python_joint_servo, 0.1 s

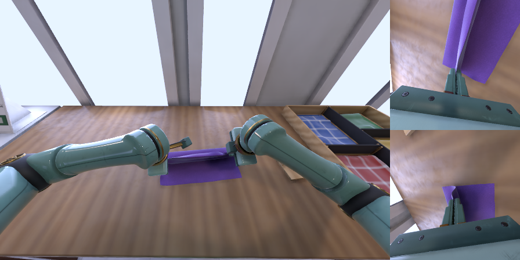R joints 64 33 -52 125 88 -131 15, 528 -139 57, 46 6 -88, -88 -11 -47, 2. L joints 80 31 -73 127 96 -136 51, 496 111 58, 47 6 -88, -88 -11 -47, 2. Torso joints 191. Base. Head 0 42. Camera 219 0 449, 74 0 -67, 0 -100 0
right.servo_j([1.120, 0.580, -0.906, 2.173, 1.535, -2.292, 0.267])
right.gripper.move(0.002)
left.servo_j([1.400, 0.544, -1.274, 2.220, 1.684, -2.380, 0.892])
left.gripper.move(0.002)
torso.move(0.191)
base.move(0.000, 0.000, 0.000)
head.move(0.000, 0.732)

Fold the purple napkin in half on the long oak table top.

right.servo_j([1.089, 0.596, -0.915, 2.207, 1.510, -2.283, 0.276])
right.gripper.move(0.000)
left.servo_j([1.373, 0.538, -1.291, 2.247, 1.665, -2.406, 0.942])
left.gripper.move(0.000)
head.move(0.002, 0.733)
